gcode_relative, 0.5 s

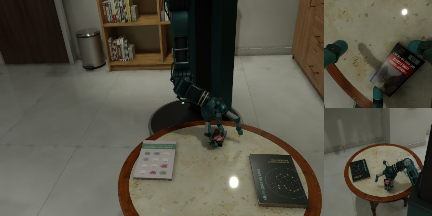R 229 414 489, -20 37 -91, 44 -79 -42, 101, tips 0 -59 153, 51 29 153, -51 29 153. Camera 938 1011 1171, -50 -70 -52, -79 61 -7

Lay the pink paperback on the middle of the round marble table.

G91 G1 X7.5 Y-2.8 Z15.9 A-1.0 B-0.5 C0.7 S147.8
M100 (thumb) 0.0 -36.9 -15.5
M100 (index) 36.0 20.2 -14.9
M100 (middle) -36.4 21.4 -15.6
